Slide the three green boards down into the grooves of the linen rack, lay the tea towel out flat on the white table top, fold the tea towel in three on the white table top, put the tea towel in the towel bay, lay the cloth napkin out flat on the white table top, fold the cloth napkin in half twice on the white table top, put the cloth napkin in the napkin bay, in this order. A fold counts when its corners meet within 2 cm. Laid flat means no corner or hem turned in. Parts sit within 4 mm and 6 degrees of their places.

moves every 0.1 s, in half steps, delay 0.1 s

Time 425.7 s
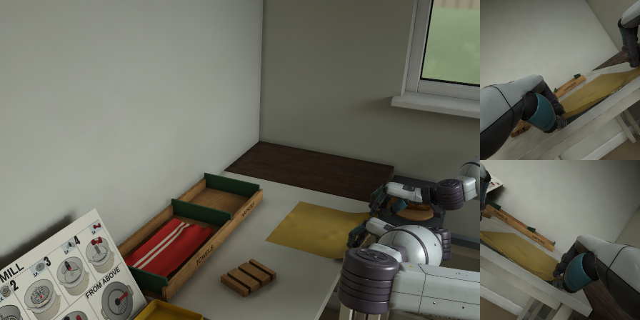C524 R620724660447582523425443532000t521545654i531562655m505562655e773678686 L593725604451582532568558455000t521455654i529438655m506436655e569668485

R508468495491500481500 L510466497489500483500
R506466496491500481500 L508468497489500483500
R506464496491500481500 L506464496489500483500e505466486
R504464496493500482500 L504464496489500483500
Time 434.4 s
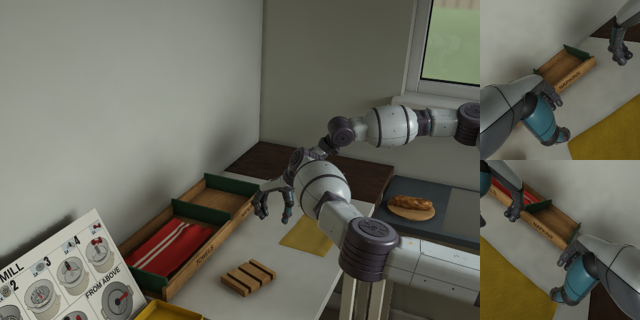C524 R560717684499600497403500523062t521517653i530599654m505599654e702653682 L530718636498600500584501446062t521483653i530401655m506401654e573665507

R529502462497466516500 L514502495507496513500
R528504466497466514500 L512502495507496513500
R528502466495466514500 L513504493507496513500e497492482
R530504468495468514500 L512506495507494513500
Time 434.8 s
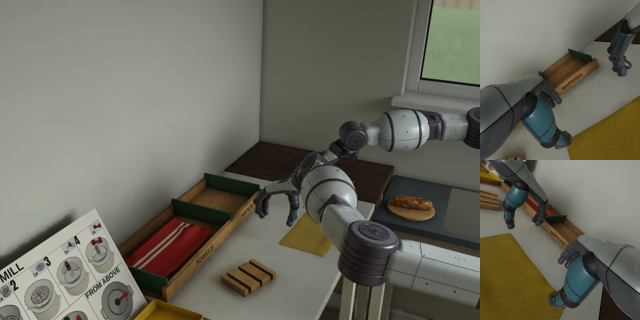C524 R566718676490599495401490499072t521511653i530604655m505604654e712659686 L533718636489599505586512450073t521489653i530395655m506395654e572665503

R532502472497468516500 L512504495507494513500
R534502472497466516500 L512506495507494511500
R532504474497466516500 L510506495507496513500
R532504476497466514500 L510506495507496513500
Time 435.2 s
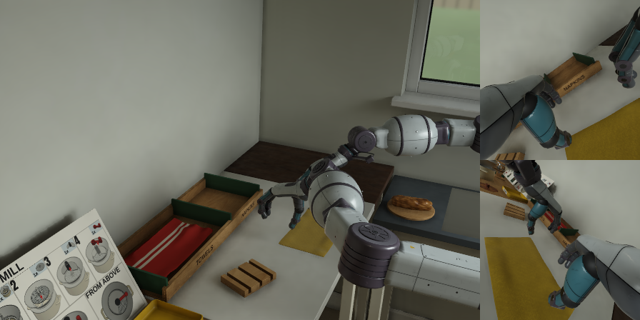C524 R571718671482598491404480480072t521511653i530604655m505604654e718665689 L535719635481598509586521453073t521489653i530395655m506395654e572665501

R534508478497466514500 L512508495507496513500
R538518478497466514500e532558508 L512516495507496513500
R539530483497468514500 L512528495507496511500e498512500
R531538488495472512500 L508534497505496508500
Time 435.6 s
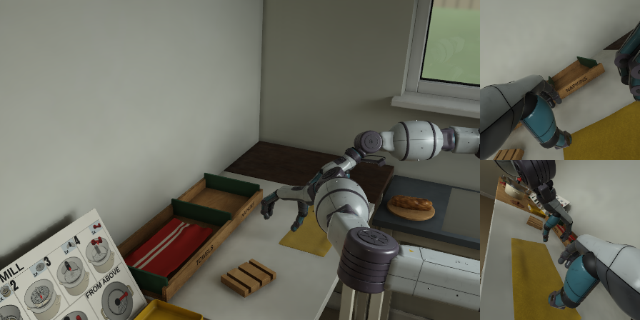C524 R578719666474596486414471459073t521511653i530604655m505604654e725674690 L536720634472595514585531457073t521489653i530395655m506395654e571667499

R516536495495480510500 L504528498504496506500
R506534496498488504500 L502524498
R502526498 L498520500
R500516500 L498514500
